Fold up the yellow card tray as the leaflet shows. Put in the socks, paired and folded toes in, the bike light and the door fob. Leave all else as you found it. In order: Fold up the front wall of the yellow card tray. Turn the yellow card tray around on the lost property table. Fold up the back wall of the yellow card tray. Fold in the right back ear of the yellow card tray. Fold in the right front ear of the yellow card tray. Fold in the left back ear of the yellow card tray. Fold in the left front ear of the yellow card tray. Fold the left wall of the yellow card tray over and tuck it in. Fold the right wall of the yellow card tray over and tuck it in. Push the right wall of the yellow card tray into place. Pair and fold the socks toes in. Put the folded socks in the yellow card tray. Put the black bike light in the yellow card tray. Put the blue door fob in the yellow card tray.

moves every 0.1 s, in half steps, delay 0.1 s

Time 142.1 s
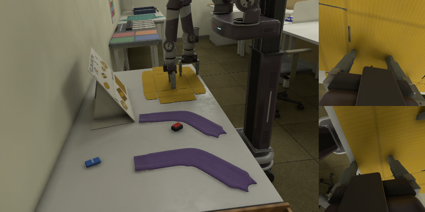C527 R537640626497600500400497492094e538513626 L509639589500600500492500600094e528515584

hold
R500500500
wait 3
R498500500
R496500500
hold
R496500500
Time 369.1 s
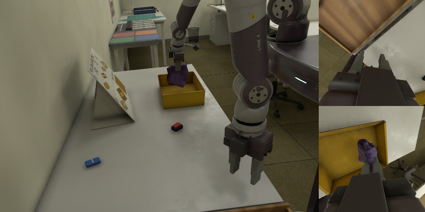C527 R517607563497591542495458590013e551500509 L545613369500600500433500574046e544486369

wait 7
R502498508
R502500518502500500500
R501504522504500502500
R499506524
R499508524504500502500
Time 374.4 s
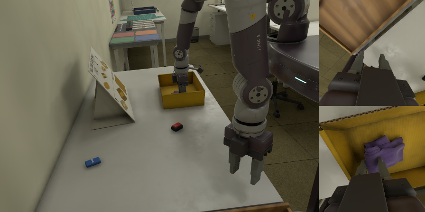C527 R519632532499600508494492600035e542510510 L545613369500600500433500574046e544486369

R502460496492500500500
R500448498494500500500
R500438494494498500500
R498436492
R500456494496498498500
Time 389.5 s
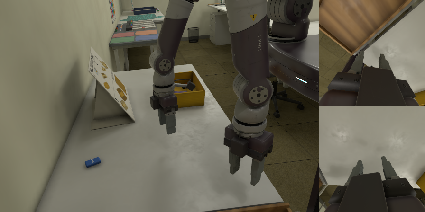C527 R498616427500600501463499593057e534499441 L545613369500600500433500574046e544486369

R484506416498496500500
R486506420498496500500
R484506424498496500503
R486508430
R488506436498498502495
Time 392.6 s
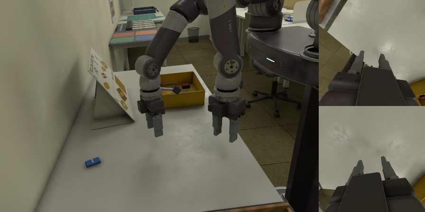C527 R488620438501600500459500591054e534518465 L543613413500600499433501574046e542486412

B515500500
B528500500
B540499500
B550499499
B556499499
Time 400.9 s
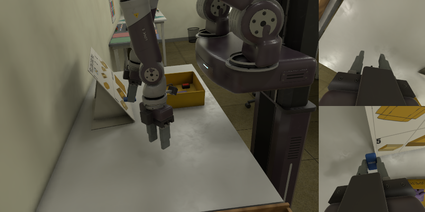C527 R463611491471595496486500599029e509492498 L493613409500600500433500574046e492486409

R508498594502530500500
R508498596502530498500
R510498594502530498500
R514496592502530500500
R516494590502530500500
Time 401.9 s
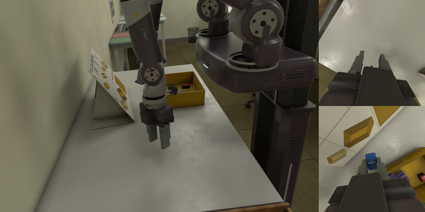C527 R473610537474596510539501592029e513490521 L493613409500600500433500574046e492486409

R534496575502528498500
R538498569500528498500
R542500565500528498500
R546502561500526498500
R548500559500526498500
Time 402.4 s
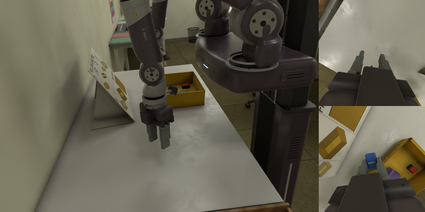C527 R485611556479596516562501579029e516490530 L493613409500600500433500574046e492486409

R551500553500524498500
R549500549500524496500
R547500545500522496500
R545502541500520496500
R543506537498520496500
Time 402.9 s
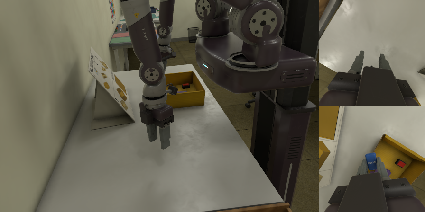C527 R496611566484597518575500566029e521490538 L493613409500600500433500574046e492486409

R539510533496518496500
R537514529496516496500
R535516527496514496500
R527510521498510498500
R516504508500506498500
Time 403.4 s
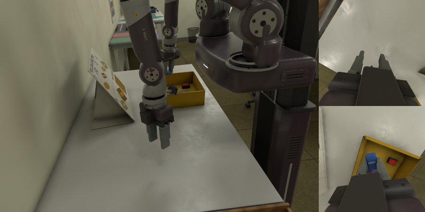C527 R505615573489598516583501556029e523492547 L493613409500600500433500574046e492486409

hold
hold
hold
hold
hold
R502498498
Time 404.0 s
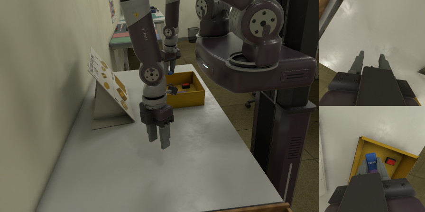C527 R505616574490598516584500555029e523493546 L493613409500600500433500574046e492486409

hold
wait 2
R502510496
R504522496
R506534496
R508540498500502502500
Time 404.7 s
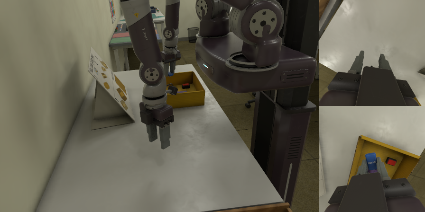C527 R505619573490598516584500555029e524497546 L493613409500600500433500574046e492486409

R510544498500502500500
R510546498498502498500
R508544496
R506540496498500500500
R504534498498500500500
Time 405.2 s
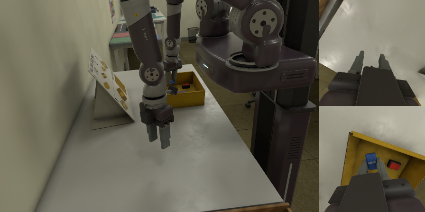C527 R507631573491598515584500554029e524509547 L493613409500600500433500574046e492486409

R502526500
R500514500
hold
hold
hold
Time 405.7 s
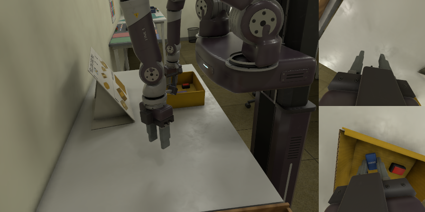C527 R507636573491599514584500554029e523513548 L493613409500600500433500574046e492486409

hold
R502502500
R502506500
R502508498
R502508498
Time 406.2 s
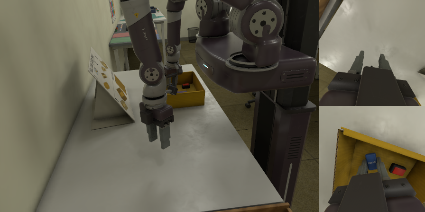C527 R507638573491599514584500554029e523514548 L493613409500600500433500574046e492486409

hold
hold
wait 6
R502498498500500500514
R502496498500500498513
R502494498
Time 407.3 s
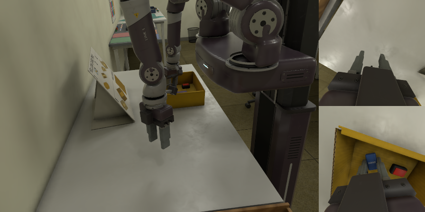C527 R507638573491599514584500554043e523515548 L493613409500600500433500574046e492486409

R502492500
R502494498
hold
hold
hold
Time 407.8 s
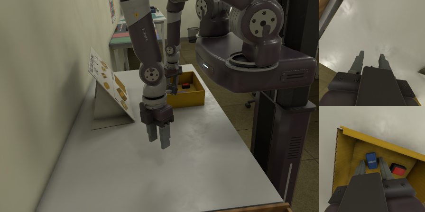C527 R507638573492599514584500554042e523514548 L493613409500600500433500574046e492486409

R502482500
R502466500
R502454498
R500450498
R500444498
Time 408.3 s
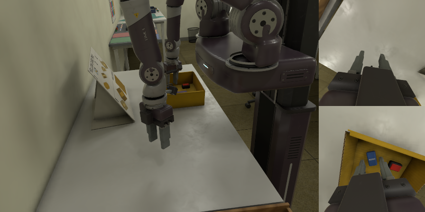C527 R507629573492599514584500554042e523506547 L493613409500600500433501574046e492486409

R500440496498498500500
R498436494
R496434494496496498504
R488438490496492498500
R482446482496488496508
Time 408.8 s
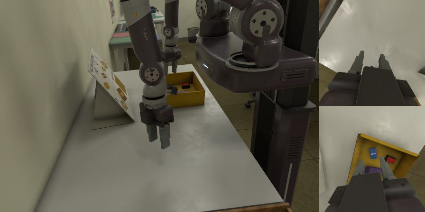C527 R506613572492599512582500557046e521489549 L493613409500600500433500574046e492486409

R469450471494482496500
R461454461494478496508
R461468457494480496500
R465478457496484498500
R469484459496484498500
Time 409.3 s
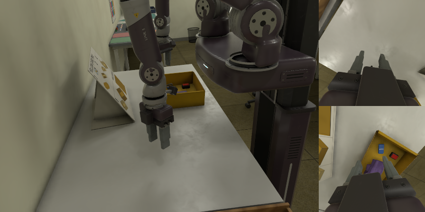C527 R496603563494600507572499569062e511477548 L493613409500600500433501574046e492486409

R473486461498484498507
R477490463498486498500
R479490465496488498500
R481490467496486500500
R479490465496484500505
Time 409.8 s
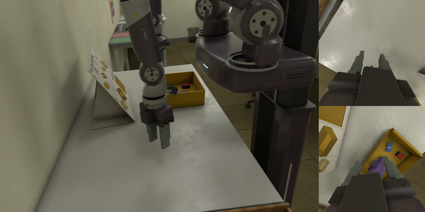C527 R488599554495600505562499579074e504474542 L493613409500600500433500574046e492486409

R469490449496478498500
R462488431496472498505
R458486421496470498500
R458484417496470496505
R462484417498468496500
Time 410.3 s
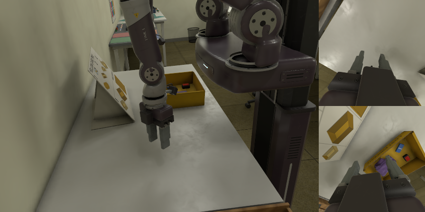C527 R479596539497600502543499590084e498472529 L493613409500600500433501574046e492486409

R468488419498470498505
R476492419496470498500
R480494419496470496500
R486494422498472498500
R488496424498472500500
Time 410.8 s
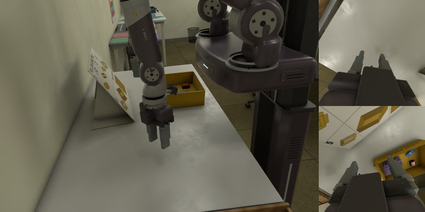C527 R471594516500600501515499599089e494471514 L493613409500600500433500574046e492486409

R492498426498472500500
R494498428498474500503
R498496430498476500500
R500496432498476502500
R502496434500478502500
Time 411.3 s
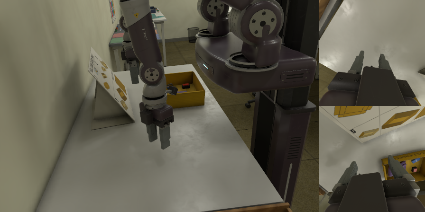C527 R470594499500600500494500600092e494471501 L493613409500600500433500574046e492486409

R504496436500480500500
R506496440498480500500
R507498444498482500500
R507498450498484500500
R507498460498486500500
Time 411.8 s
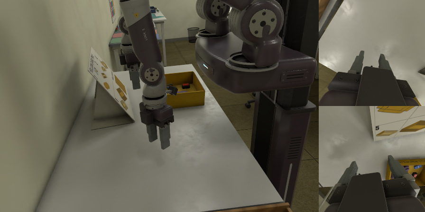C527 R470594484500600501477500597092e495471490 L493613409500600500433500574046e492486409

R505498478
hold
R502500500500500500500
hold
hold
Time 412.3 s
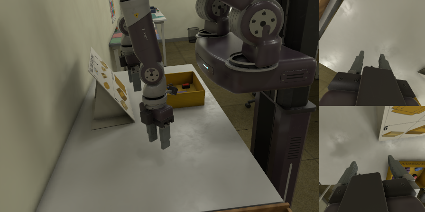C527 R471594481500600500473500596092e496471488 L493613409500600500433500574046e492486409

hold
hold
hold
hold
hold
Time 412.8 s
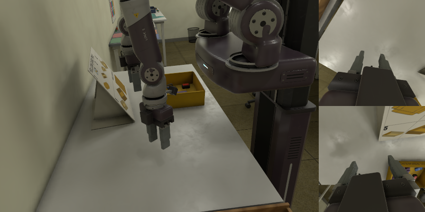C527 R471594481500600500473500596092e496471488 L493613409500600500433500574046e492486409

hold
hold
hold
hold
hold
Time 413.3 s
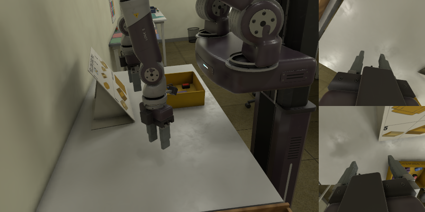C527 R471594481500600500473500596092e496471488 L493613409500600500433500574046e492486409

done
